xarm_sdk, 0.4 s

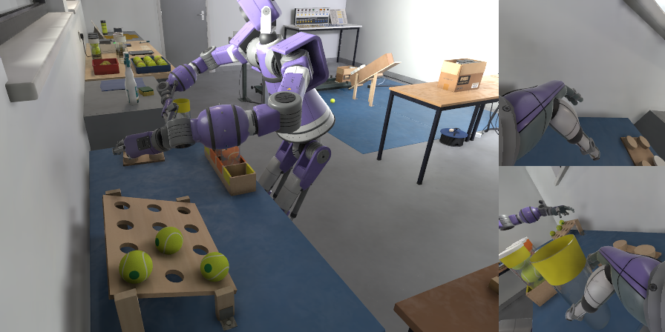R 379 -265 113, -53 65 -54, 77 64 0, 82, tips 15 -2 125, 24 94 126, 6 96 125, -10 40 66. L 625 234 232, -1 -84 -55, -100 1 0, 94, tips 15 8 124, 24 -101 125, 7 -102 125, -10 -40 66. Base. Camera 690 1245 668, -35 -81 -46, -92 39 0
right.set_servo_cartesian([378.6, -264.5, 112.8, -179.8, -57.0, 129.2])
right.set_gripper_position(722)
right.move_thumb(14.9, -1.6, 124.7)
right.move_index(24.1, 94.1, 125.7)
right.move_middle(6.2, 95.9, 125.4)
right.move_ring(-10.4, 40.3, 66.0)
left.set_servo_cartesian([624.5, 234.2, 232.3, -179.8, -56.9, -90.7])
left.set_gripper_position(835)
left.move_thumb(15.3, 7.8, 124.4)
left.move_index(23.8, -101.1, 125.4)
left.move_middle(6.8, -102.0, 125.1)
left.move_ring(-9.8, -40.2, 66.1)
base.move(0.0, 0.0, 0.0)

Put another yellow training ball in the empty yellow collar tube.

right.set_servo_cartesian([378.7, -264.5, 112.9, -179.8, -57.0, 129.2])
right.set_gripper_position(472)
right.move_thumb(16.9, 33.4, 122.4)
right.move_index(23.0, 75.6, 125.6)
right.move_middle(6.2, 77.1, 123.5)
right.move_ring(-10.4, 40.4, 63.0)
left.set_servo_cartesian([624.3, 234.0, 232.3, -179.8, -56.9, -90.7])
left.set_gripper_position(836)
left.move_thumb(15.1, 8.3, 124.4)
left.move_index(24.2, -101.0, 125.6)
left.move_middle(6.8, -102.2, 125.1)
left.move_ring(-9.8, -40.2, 66.2)
base.move(-0.1, 0.1, 0.0)
